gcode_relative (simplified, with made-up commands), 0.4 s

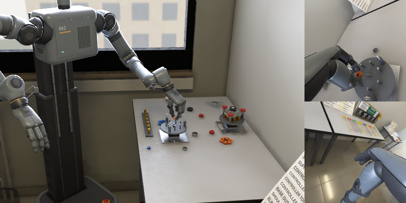R 443 -405 226, 0 0 -100, 100 0 0, 96, tips 17 -13 122, 29 106 123, 6 107 125, -18 107 121. L 518 314 116, 0 2 -100, -99 -15 -1, 5, tips 17 -31 124, 25 -62 125, 6 -44 72, -13 -40 64. Base. Camera 1541 -894 883, -64 65 -40, 71 71 1

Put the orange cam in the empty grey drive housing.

T2 G91 G1 X3.6 Y-9.9 Z-9.9 A-0.3 B0.0 C-1.7 S0.0
